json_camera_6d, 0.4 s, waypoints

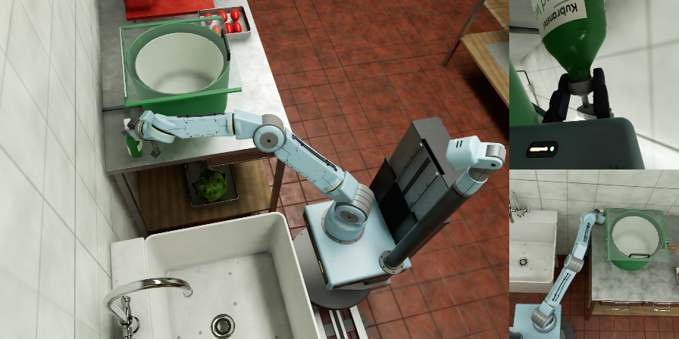R -434 -127 1383, -79 0 61, -39 77 -51, 30. Base. Camera 2151, 5 -53 -85
{"arm": {"position": [-0.434, -0.127, 1.383], "rotation": [0.471, 0.642, 0.605, -0.393, 0.767, -0.507], "gripper": 0.030}, "base": [0.000, 0.000, 0.000]}

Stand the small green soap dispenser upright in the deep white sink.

{"arm": {"position": [-0.362, -0.022, 1.305], "rotation": [0.487, 0.611, 0.624, -0.328, 0.790, -0.517], "gripper": 0.000}, "base": [0.000, 0.000, 0.000]}
